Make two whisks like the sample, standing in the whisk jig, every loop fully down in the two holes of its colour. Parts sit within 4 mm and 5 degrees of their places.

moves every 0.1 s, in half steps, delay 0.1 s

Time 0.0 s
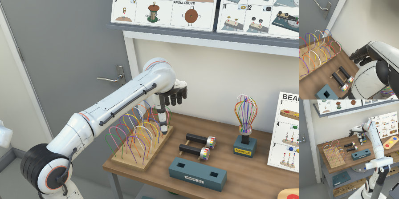C535 R488704511500600499514501599136t521485675i530648677m506649678r482650673l460647646e417652404

hold
R500496500
R500484500e500486500
R499470498e500470500
R499458498e500460500
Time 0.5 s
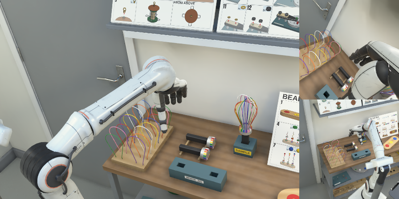C535 R488702511499600499514501599136t521485675i530648677m506649678r482650673l460647646e417651404

R500450500e501458502
R500450500e501458502
R500452500e500458500
R499458498e500458500
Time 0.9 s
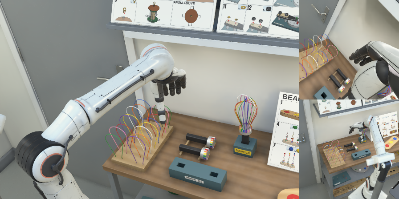C535 R488691511500600499514501599136t521485675i530648677m506649678r482650673l460647646e417642404

R499460498e500460500
R502462499e500460500
R502458499e500460500
R500460500e500460500
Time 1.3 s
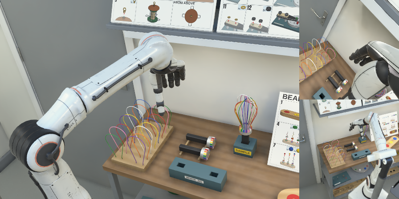C535 R488682511500600499514501599136t521485675i530648677m506649678r482650673l460647646e417633404

R499462498e500460500
R499462498e500460500
R500462500e500458500
R500472500e499460498
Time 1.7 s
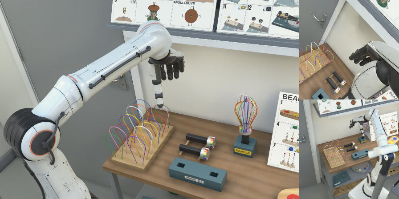C535 R488674511500600499514501599136t521485675i530648677m506649678r482650673l460647646e417625404

R500488500e499478498
hold
hold
hold
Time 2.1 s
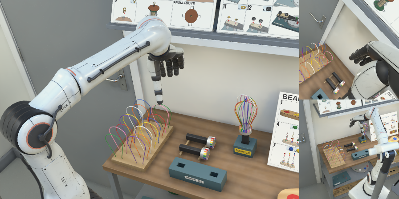C535 R488672511500600499514501599136t521485675i530648677m506649678r482650673l460647646e417619404

hold
hold
B494496500
B482488500
B470480500
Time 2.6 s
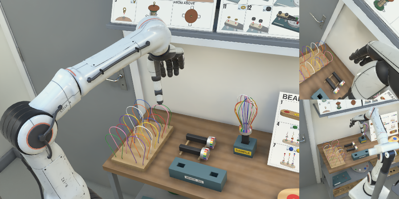C535 R488672510500600499514501599136t521485675i530648677m506649678r482650673l460647646e417619403

B464477499
B468480499
B481488500
hold
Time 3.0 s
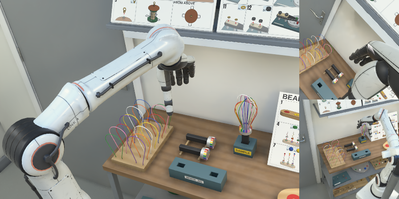C535 R496671493499600500514500599136t521484675i530648677m506649678r482650673l460647646e424619388

hold
hold
hold
hold
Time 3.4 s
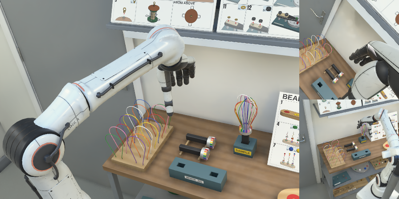C535 R496671494500600499514501599136t521484675i530649677m506649678r482650673l460647646e425619387

Rm500499500
Ri498500500m500483501r500491501l500499501
Ri495500500m500438481r500454496l502475509
Ri493500499m502420447r502415462l507431500
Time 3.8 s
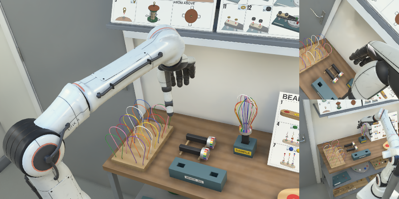C535 R496671493500600499514501599136t521485675i529649677m506636678r482643673l460645647e425619387

Ri494500499m503441437r503426433l510413463
Rm502477456r502463432l506443435
Rr501493462l502482444
Rm501499491r501499487l500500475
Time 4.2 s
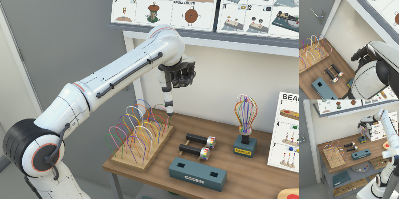C535 R496671493500600499514501599100t521484675i522648676m508562613r485558602l469554600e425619387

Rm501500494r501500497l501500497
Rr501500498l501500497
hold
Rr500500499
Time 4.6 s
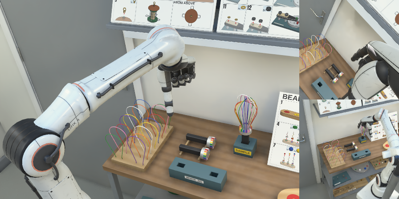C535 R496671493500600499514501599100t521484675i522648676m509562606r486557595l470555588e425619387

hold
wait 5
R506516506500502500500t500505501i500487502
R511534514501504502500t500511501i500482502
R518556524501506502500t500512501i500483501
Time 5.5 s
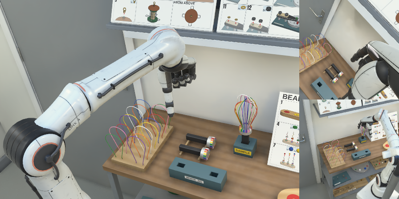C535 R497674494500600499515501599092t522488676i522640677m509561606r486557594l470555585e425619387

R523570530501508502500t500513500i500487500
R528582534501510502500t500512500i500487500
R529586536503512501500t500512500i500487500
R530590538503512501500t500513500i500487500
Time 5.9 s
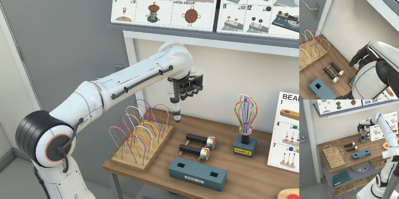C535 R502690501497600499521501598065t522505677i522620678m509561606r486557594l470555585e430619392

R530590538503512501500t500512500i500488500
R530590538503512501500t500511500i500495500
R530590538504512500500t500511500i500496500
R529590536504512500500t500501500m500500499
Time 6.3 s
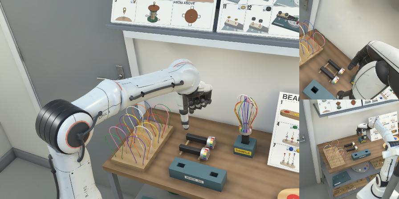C535 R509710510495600500530502596044t522519677i522608678m509561606r486557594l470555585e438619401

R529590536504512500500t500508499i501487498m500500497r500500497l500501497
R530590538504512500500t500502500i500499500m499500500r499500500l500501500
R530588538503512498500t500503500i500499500m500500501r500500501
R530586538502512499500t500501500i499506501l501500501
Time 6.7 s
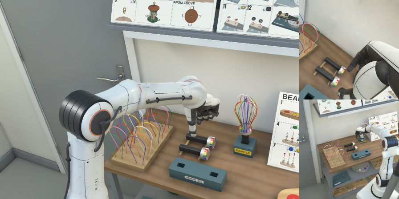C535 R514727517494600501536501593034t522526676i522600677m509561604r486557592l469556583e448621412

R528584534503512501500
R521576527504512500500t500501500
R517566520503508498500
R510560513503504498500
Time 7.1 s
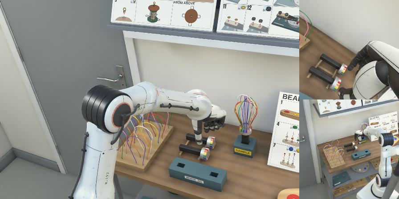C535 R520748525493600502545502589036t522527676i521606678m509562606r486557594l470556584e458627424

R505560508
R502550503
R500536500
R501518497
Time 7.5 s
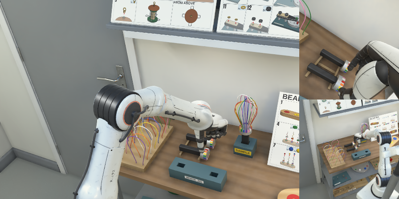C535 R522760527493600503546501589036t522527676i521606678m509562606r486557594l470556584e463631430

R499504498
hold
hold
hold
hold
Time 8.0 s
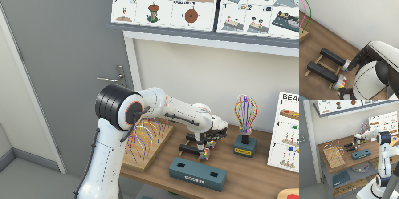C535 R522762527493600503546500589036t522527676i521606678m509562606r486557594l470556584e464632431

hold
R499496498
hold
R499496498
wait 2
R496510498
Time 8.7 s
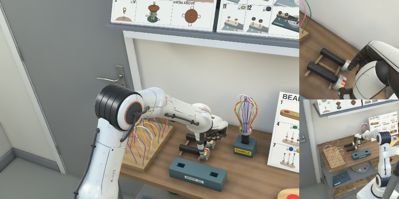C535 R522761527494600503546500589036t522527676i521606678m509562606r486557594l470556584e464632431

R494524494
R492530495
R496526498
R498522497
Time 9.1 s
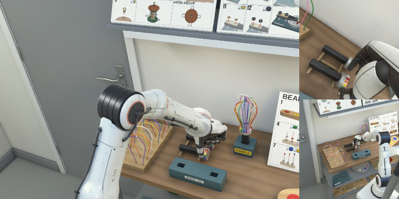C535 R521766527493600503546500589036t522527676i521606678m509562606r486557594l470556584e465633433

R498522497
R499522498
R499520498
R499510498
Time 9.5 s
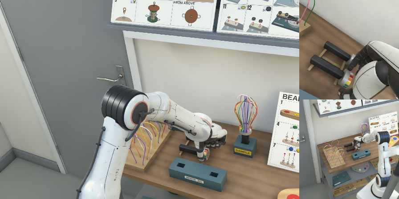C535 R521771526493600503546500589036t522527676i521606678m509562606r486557594l470556584e467635435

hold
hold
Rt500503500i500498500
Rt500505500i500495500
hold
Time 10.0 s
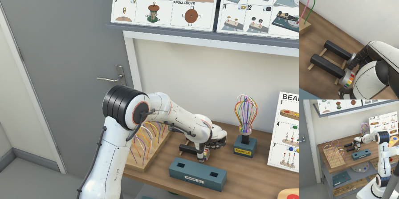C535 R521773526493600503546500589034t522528676i521605678m509562606r486557594l470556584e467636436

Rt500504500i500495500
Rt500503500i500501500
Rt500503500
Rt500501500i500496500r500500499
Rt500505499i500491499m500500497r500500497l500500498
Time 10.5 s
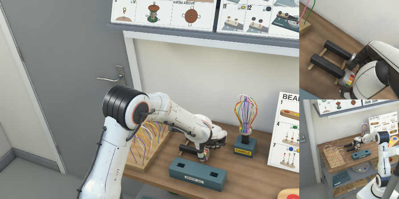C535 R521773526494600503546500589028t521532676i522602678m509562605r486557594l470556584e467636436

Rt501510498i501486498m500499495r500500496l500500496
Rt501511498r500500496l501500496
Rt501513497i502487497m500500495r500500496l501501496
Rt501513498m500500495r500500496l501501496
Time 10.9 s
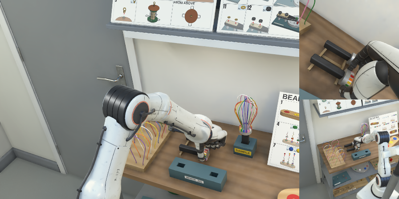C535 R521773526494600503546500589026t522533676i521599678m509561601r486557590l470556581e467636436

Rm500500495r499500496
Rm500500496r499501496l500501497
Rm500500496r500501496l500501497
R499496498i501488498m500500496r500501496l500501497
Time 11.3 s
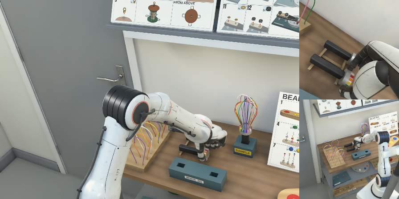C535 R521773526494600503546500589026t522533677i522599678m509561595r486557585l470557577e467636436

R496482500
R489464505m500502498r499502498l500501498
R481446507
R475438509
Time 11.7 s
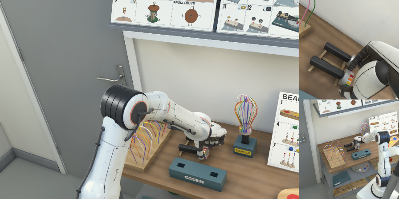C535 R520769527493600503546500589026t521534677i521599678m509562591r486558581l469559573e466634434

R466436514m500501499r500502499
R459438518
R454444521
R454446521
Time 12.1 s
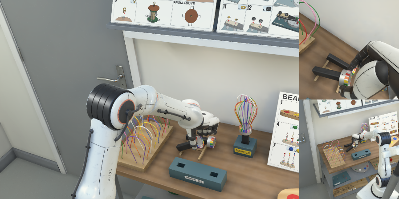C535 R513756530494600503546500589026t522534677i521599678m509564590r486560580l469559573e458629429

R466438517
R485428507
R496422498
R501424490
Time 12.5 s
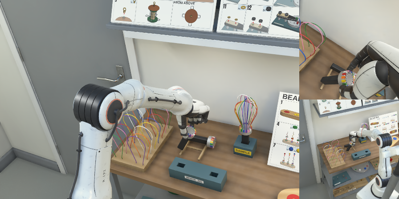C535 R506743534494600503546500589026t522534677i521599678m509564589r486561580l469559572e452626425

R511440472497500495500
R524456452492500486500
R533478428488500481500
R539492415488500477500
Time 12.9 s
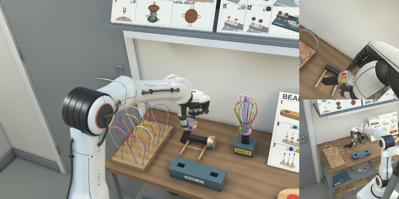C535 R509731528499600501546500589026t522534677i521599678m509564589r486561580l469559572e448622417

R542500408487500475500
R541500411485500476500
R536502421486498478500
R532504431488498481500
